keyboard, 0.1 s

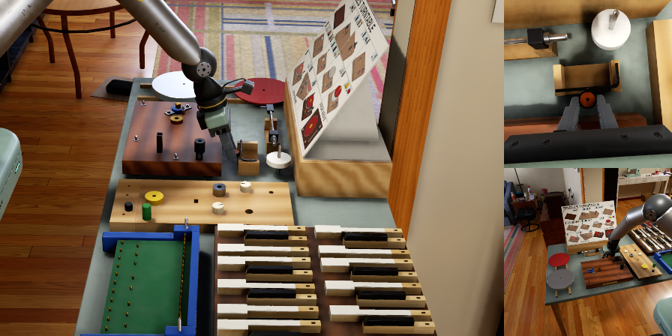R -8 875 1543, 34 94 1, 4 0 -100, 27. Base. Camera 1673, 2 51 86, 100 -5 0

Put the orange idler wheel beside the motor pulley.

> r6 x27
